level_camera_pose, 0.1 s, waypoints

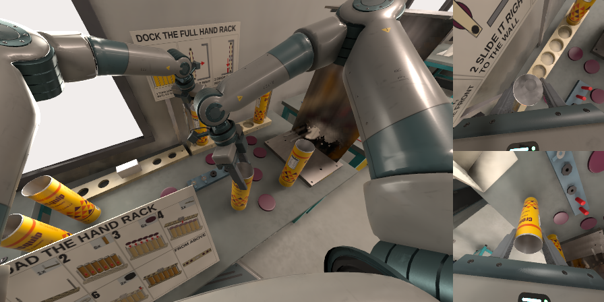R 60 419 273, 36 93 -10, 26 0 97, 63. L -133 413 628, 10 94 32, 95 1 -32, 62. Base. Camera 624, 0 73 68, 100 0 0
R515605318536593490526500597063 L467603407510594532595501468062 B500500500

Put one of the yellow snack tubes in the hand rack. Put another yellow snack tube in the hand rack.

R515605318536593490526500597049 L467603407511594532595500467053
